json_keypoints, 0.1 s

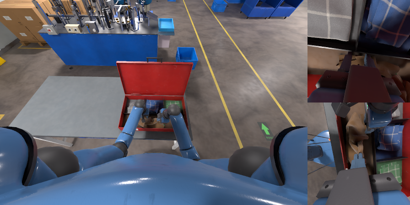R 409 -41 926, 13 34 -93, 99 4 15, 2. L 477 80 828, 4 -7 -100, -2 -100 7, 39. Base. Head 0 58. Camera 99 0 1671, 53 0 -85, 0 -100 0
{"right": {"points": [393.4, -82.4, 1038.0, 398.6, -41.5, 924.8, 419.9, -40.7, 928.1]}, "left": {"points": [472.9, 89.1, 947.1, 476.6, 50.7, 829.7, 478.0, 109.7, 825.3]}, "base": [0.0, 0.0, 0.000], "head": [-0.001, 1.013]}

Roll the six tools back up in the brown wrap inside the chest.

{"right": {"points": [393.5, -82.5, 1037.9, 399.4, -41.8, 924.7, 419.2, -41.0, 927.8]}, "left": {"points": [472.8, 89.3, 943.3, 476.8, 50.8, 825.9, 478.1, 109.7, 821.5]}, "base": [0.0, 0.1, 0.000]}
